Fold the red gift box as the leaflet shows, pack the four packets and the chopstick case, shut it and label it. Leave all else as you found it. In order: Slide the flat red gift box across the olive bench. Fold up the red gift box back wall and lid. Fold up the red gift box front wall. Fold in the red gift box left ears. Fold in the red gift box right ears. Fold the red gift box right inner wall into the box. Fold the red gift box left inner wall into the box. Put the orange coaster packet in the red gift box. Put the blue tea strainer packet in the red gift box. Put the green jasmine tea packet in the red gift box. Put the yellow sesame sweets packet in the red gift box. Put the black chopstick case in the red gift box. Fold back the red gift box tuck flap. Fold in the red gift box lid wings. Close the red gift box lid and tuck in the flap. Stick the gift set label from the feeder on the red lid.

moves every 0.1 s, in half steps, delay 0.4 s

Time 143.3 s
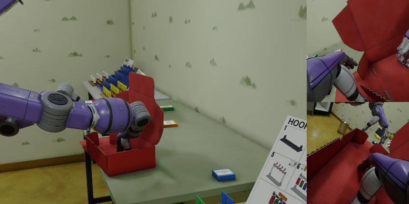C512 R472623570500600503456497590096t515489622i521606624m504607625r487606622e428561508 L446611616522597487411514456096t515512623i521394624m504394626r488393622e347600624

L540504452
L539500462t504501500
L533500473t504501500
L526500485i501498500
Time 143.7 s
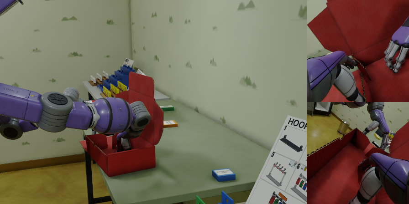C512 R472623571500600503456497590096t515489622i521606624m504606625r487606622e428561508 L453613605522597487411514457096t512512623i520395624m504394626r488393622e355601617

L518500489
Rm497499501 L505502491
L485502487m501497499
L471502487t501500499m501497499
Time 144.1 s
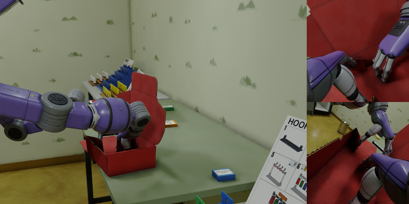C512 R472623570500600503456497590096t515489623i521606624m504607625r487606622e428561508 L460613597522597487411514457096t515512623i521395624m503394626r488393622e362600612

L465504485m501499499e475510505
L472504487i500498499
Rm497498502 L485502493t501501499m500501500
L494498506t499502499i500499499
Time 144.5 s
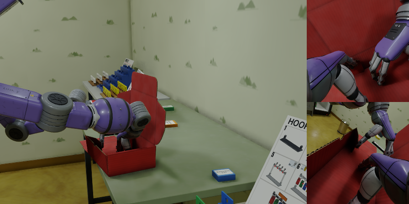C512 R472623571500600503456497590096t515489623i521606624m504607625r487606622e428561508 L459613595522597487411514457096t517512623i521395625m504394625r488393622e360602611

L494490527t498503499
L493480550t497502500
L490476566t501500500
L482474572t499499500
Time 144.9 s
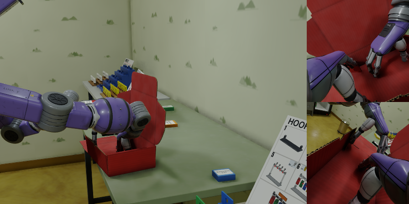C512 R472623571500600503456498590096t516489623i521606624m504607625r487606622e428561508 L454613592522597487411515457096t518507623i521397625m504394625r488393622e357603612

L468468578t503500500
L462468576t501503500
L463474572t500504500
L472482556t500503500
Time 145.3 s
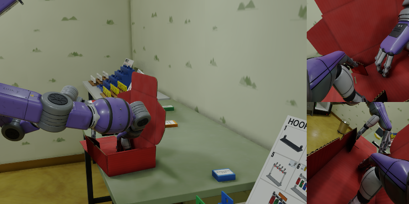C512 R472623571500600503456497590096t515489623i521606624m504607625r487606622e428561508 L451608603522597487411515457096t516509623i521399626m504394625r488393622e354600619

L487492529t500501500
Lt499500500
Lt498500500
Rm497498503
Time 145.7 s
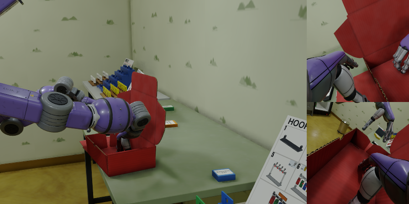C512 R472623571500600503456498590096t515489623i521606624m504607625r487606622e428561508 L443601619522597487411515457096t517512623i521399626m504394625r488393622e347598629

hold
hold
L503504503
hold
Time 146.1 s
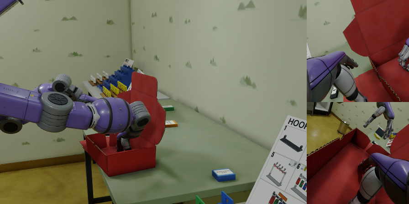C512 R472623571500600503456498590096t515489623i521606624m504607625r487606622e428561508 L442601621522597487411514457096t516512623i521399626m504394625r488393622e346597629

Rm497498501
L504504501
hold
hold
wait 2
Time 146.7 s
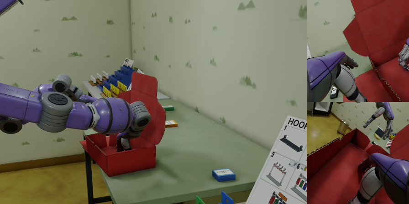C512 R472623571500600503456497590096t515490623i521606624m504606626r487606622e428561508 L442601621522597487411514457096t515512623i521399626m504394625r488393622e346597629

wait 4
Rt500504501
hold
Rm497498501
hold
hold
Rt500504501
hold
hold
hold
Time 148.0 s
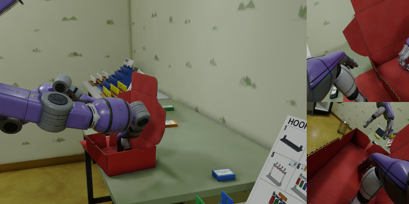C512 R472623571500600503456498590096t515489623i521606624m504606625r487606622e428561508 L442601621522597487411514457096t515512623i521398626m504394625r488393622e346597629

Rm497498502
hold
hold
hold
Rt500503501
Rm497498503
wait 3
Rm497499502
hold
Rm497499501
Rt500502500
hold
hold
Rt500503501
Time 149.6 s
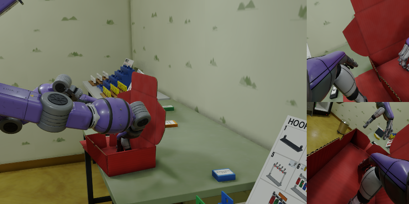C512 R472623571500600503456497590096t515490623i521606624m504606625r487606622e428561508 L442601621522597487411514457096t515512623i521398625m504394625r488393622e346597629

hold
hold
hold
Rt500503500
hold
hold
Rt500503501
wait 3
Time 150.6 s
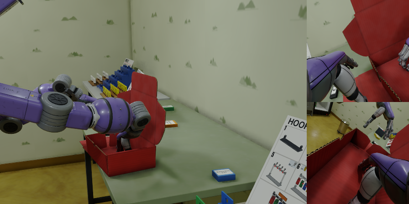C512 R472623571500600503456498590096t515490622i521606624m504607625r487606622e428561508 L442601621522597487411514457096t515512623i521398625m504394625r488393622e346597629

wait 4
Rt500502500
hold
hold
Rt500503501
hold
hold
L475516507502506494500t500489501i500504500m500506500r500505500
L443528514504510487500t500484501i500509500m500512500r500511500
L419538519506514481500t500485501i500508500m500513501r500511500
L409542523506516479500t500487500i500505498m500513500r500511500
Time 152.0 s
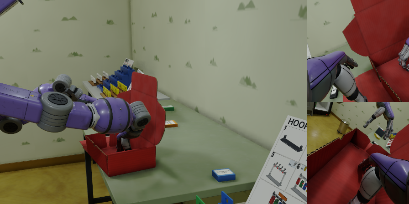C512 R472623571500600503456497590096t515490623i521606624m504606625r487606622e428561508 L442601621522597487411514457096t515512623i521398625m504394625r488393622e346597629

Rt500502500 L408544522506518479500t500486500i500507499m500512500r500511500
L408548522508518480500t500487500i500510500m500512500r500511500
L412550521509518478500t500488500i500512500m500512500r500511500
Rt500503501 L418552521507518477500t500497500i500512500m500512500r500511500
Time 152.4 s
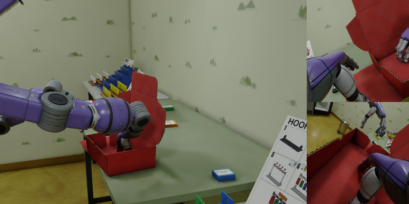C512 R472623571500600503456497590096t515490623i521606624m504606625r487606622e428561508 L429607624531594488410526465075t515497624i521407626m504406625r488405622e320598631

L436556518509518476500t500499500i500510500m500505500r500510500
L460558515512518474500t500499500i500505500m500504500r500505500
L483560509512518474500i500503500r500503500
L498560508511518472500i500502500
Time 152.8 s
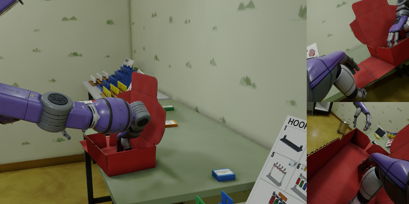C512 R472623571500600503456497590096t515490623i521606624m504607625r487606622e428561508 L409616628545589489412542479046t515481624i521419626m504422625r488418622e289586631

L507560504513518472500t500490498i500507499m500504499
Rt500502500 L514556502512516474500t500498500i500502500m500501500
L533546502511514478500t500501500i500499500m500499500
L549534503507510483500
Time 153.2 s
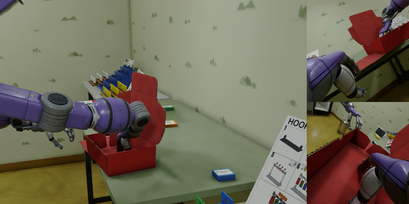C512 R472623571500600503456497590096t515490623i521606624m504606625r487606622e428561508 L402628630560579489420560495038t515480624i521427626m504427625r488426622e287577639

Rt500503501 L560518504i500498500
Rm497498502 L558504503500502500500i500499500
L536476507499504502500
Rm500498502 L512450510501508502500
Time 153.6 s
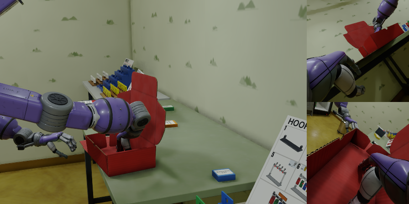C512 R472623571500600503456497590096t515490623i521606624m504607625r487606622e428561508 L407638631572568488433573509034t515478624i521429625m504428625r488427622e298582641

L506436508501514502500
Rt500502500m501498502 L511430505499516502500
L518430503499518504500
Rm501498502 L523432499501520504500m499499500
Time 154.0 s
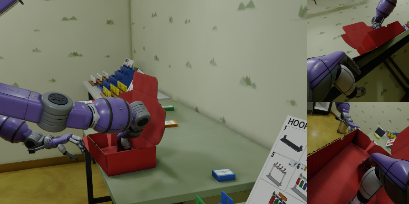C512 R472623571500600503457498590096t516490623i521606624m502607625r487606622e428561508 L416635632573567486434575512036t515479624i521428625m504428625r488427622e304581645

Rt500503501m501498502 L527434494501522502500
Rm502497502 L529438488501522502500
Rt499503501 L532442483501524504500
L539446483503526505500m501500500
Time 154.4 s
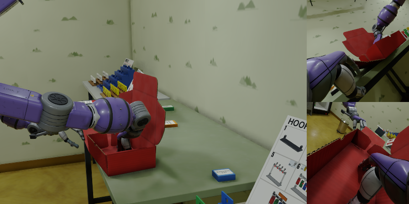C512 R472623571500600503457498590096t516490623i521606624m502607625r487606622e428561508 L417623632570568479435573519036t515479624i521428625m504428625r488427622e306571652

L539452481503528505500i500499500
Rt499502500 L537460480503530505500
Rm502497502 L538464478502530507500
L541466475504530507500i500498500
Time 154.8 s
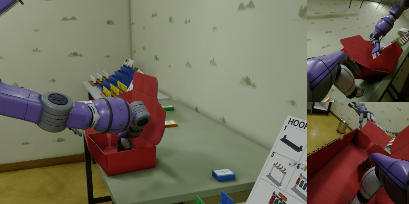C512 R472623571500600503457498590096t516491623i521606624m503607625r487606622e428561508 L424607629563570467438571532037t515479624i521428625m503427625r488427622e316558660

Rm502497501 L543472469505526506500
L543478463505522506500
Rt498502500m502496501 L544484457505522506500
R495526494492498500500 L548490454506522506500i500497501
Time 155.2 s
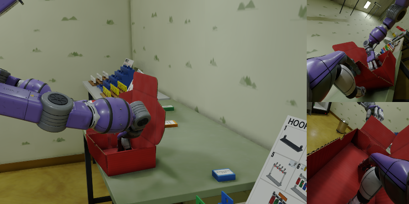C512 R472623571500600503458498591096t516490623i521606624m503607625r487606622e428561508 L431599623552573456444568547036t515479624i521429625m504427625r488427622e328556662

L548496454508524507500i500496501
Rm503496503 L547504456510528507500m499498501
L545516462514528508500
L542530465517526512500i501494501
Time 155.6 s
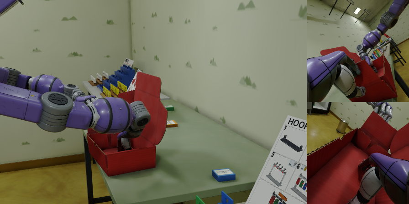C512 R472623571501600503458498591096t516490623i521606624m503607624r487606622e428561508 L439595615541577451451564559035t515479624i521429625m504429625r488427622e341557660

L531536474525516514500i501492501m500497501
L520538481533506516500i500492501
Rm502495502 L512536489537500517500m500499500
L507534492537500517500i499498501
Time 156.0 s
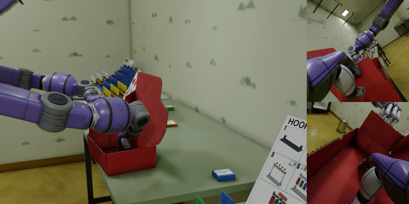C512 R472623571501600503458498591096t515491622i521606624m504607625r487606622e428561508 L447596608527583452460555573034t515479624i521431625m504428625r488427622e359557655

L507542496535502517500i500503500m500502500
L509552497533504516500i500505499m500503499
L511558497531508514500i500504499m500503499
L512560495530512511500m500503500
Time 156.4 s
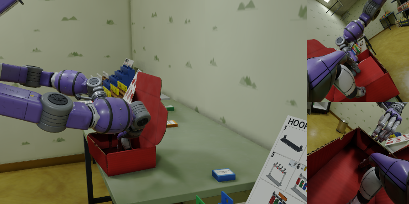C512 R472623571501600503458498591096t515491623i521606624m504607625r487606622e428561508 L450603604513595472459532586041t515479624i521423626m504424626r488427622e367552652

Rm503494502 L507538498519510508500i500501500
L504516499
Li500502500m500502500
hold
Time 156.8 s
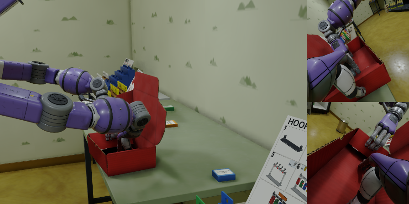C512 R472623571501600503458498591096t515491622i521606624m504607625r487606622e428561508 L451614604503600494461506592038t515479624i521426625m504426625r488427622e376550646

hold
hold
hold
Lm500501500
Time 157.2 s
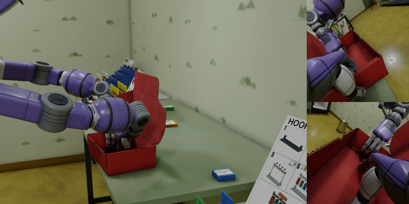C512 R472623571501600503458498591096t516491622i521606624m504607625r487606622e428561508 L452617604500600500464500593037t515479624i521427625m504428625r488427622e378550645

Rm503493503
Li500502500m501500500
hold
hold
hold
Rm502493502
Lm499500500
Li499502500
hold
hold
hold
hold
Li500501499
hold
hold
Rm502492502 Li501502500
hold
R495526494
hold
hold
hold
hold
Li499502500m501500500
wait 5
Lm499500499
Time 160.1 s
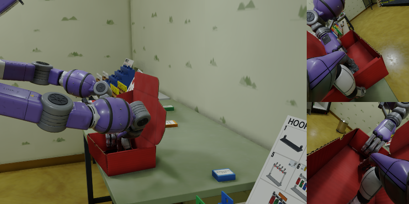C512 R472623571501600503458498591096t515490622i521606624m504607625r487606622e428561508 L452617604500600500464500593037t515479624i521428625m504427625r488427622e378550645

Rm503492503
Lm499500500
Li500502499
hold
hold
Rm502492502
hold
Li501502500
hold
hold
Li500502500
hold
hold
Li499502500
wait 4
Rt498502501
L501506502502500501500
L503514503504502501500
L505520504506504502500
L503524505507504504500
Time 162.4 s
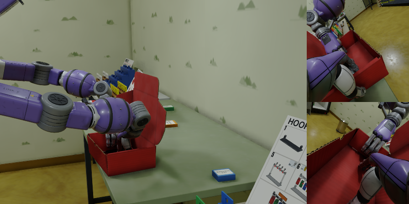C512 R472623571501600503458498591096t516490622i521606624m504606625r487606622e428561508 L452617604500600500464500593037t515479624i521428625m504427625r488427622e378550645

L503520505505504504500
Rt498502500m502493503 L503512503504502501500
hold
L502502501
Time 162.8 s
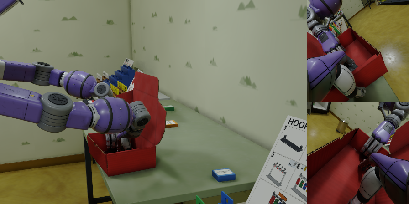C512 R472623571501600503458498591096t515490623i521606624m504606625r487606622e428561508 L452620605499600503466496594037t515479624i521428625m504427625r488427622e379551643

Rt498502500 Li501501500
hold
Lt500499500m500502500r500503500
Rt498503501 L501504502t500496500m500505500r500506500
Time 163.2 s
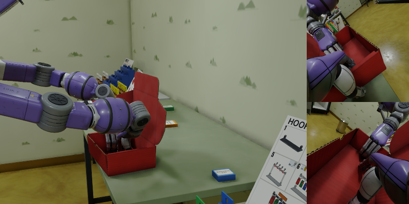C512 R472623571501600503458497591096t515491623i521606624m504607625r487606622e428561508 L452621605499600505467495594037t515479624i521428625m504427625r488427622e380551642

Li499500500
L498504506490500497500t500496500m501500500r500506500
L498502508475500492500t500497500r500506500
Rt499502500m502492502 L497500510467500490500t500497500r500501499
L499500510466500488500t500497500r500501499
L500500508474500490500t500497500
